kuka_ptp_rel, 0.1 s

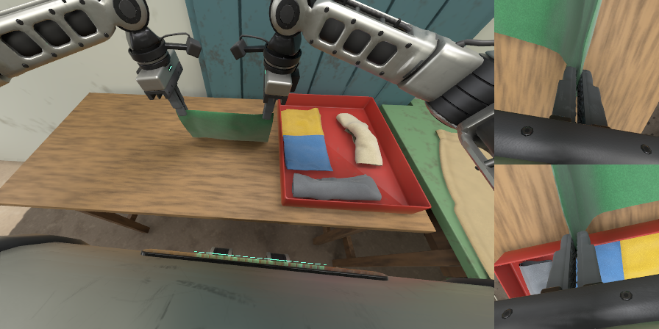R joints 82 18 -76 90 83 -96 -21, 455 -16 978, 3 9 -100, 100 3 3, 4. L joints 85 52 -80 103 91 -91 -37, 449 210 977, 2 -11 -99, -100 -3 -2, 4. Torso joints 412. Base. Head 5 58. Camera 109 6 1270, 53 5 -85, 9 -100 0

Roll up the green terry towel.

R: PTP_REL {A1 -1.39, A2 0.38, A3 -0.74, A4 1.47, A5 0.73, A6 0.30, A7 1.03}
R: GRIP(4.7)
L: PTP_REL {A1 -1.48, A2 0.82, A3 -0.54, A4 1.63, A5 0.43, A6 0.22, A7 0.72}
L: GRIP(4.8)
SET_torso({t1 0.8})
